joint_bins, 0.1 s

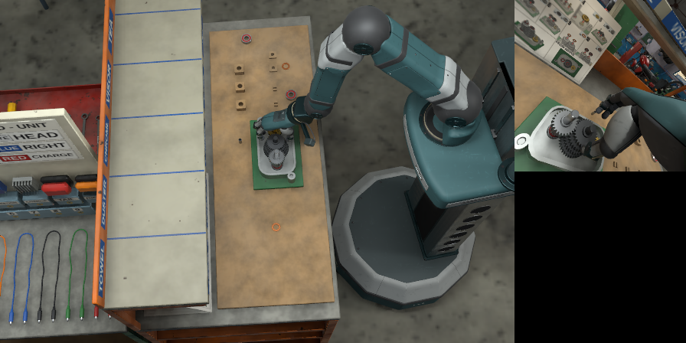R joints 21 39 134 -30 0, 474 -146 139, 0 0 -100, 93 -36 0, 60, tips 15 9 124, 24 84 126, 6 84 125. Torso joints 830. Camera 603 628 1827, -3 -37 -93, -98 19 -4

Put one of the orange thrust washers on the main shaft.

128 127 128 129 128 160 128 128 128 128 128 128 128 128 128 128
